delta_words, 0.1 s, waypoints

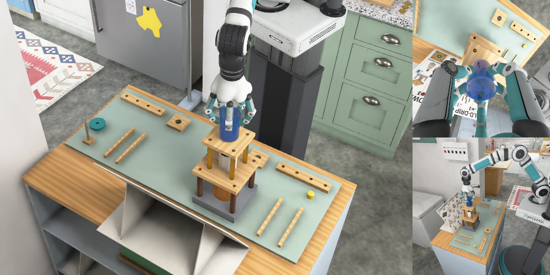R 78 979 1046, 1 100 1, 51 0 -86, 50, tips 0 -33 146, 31 -10 147, 20 27 147, -19 27 146, -32 -10 146. Base. Camera 1333, 1 71 70, 100 -2 0

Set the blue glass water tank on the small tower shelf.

R down 2 tipnear 1 tipleft 1 close 14t500513494i481506492m490484493r510485492l518505493 B500500500
